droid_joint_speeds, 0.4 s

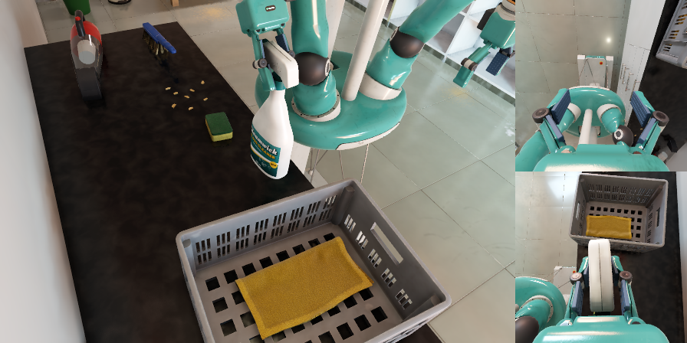R joints 51 -17 88 18 75 120, 315 -488 383, 57 4 -82, 6 -100 -1, 32. L joints -46 41 48 -14 105 44, 433 -69 345, 0 0 -100, 0 -100 0, 96. Torso joints 587. Camera 733 -787 715, -55 36 -75, 49 87 6

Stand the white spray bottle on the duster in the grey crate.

[-0.61, 0.67, -0.91, -0.30, 0.22, 0.39, 1.00, 0.00, 0.00, 0.00, 0.00, 0.00, 0.00, 0.00, 0.000]
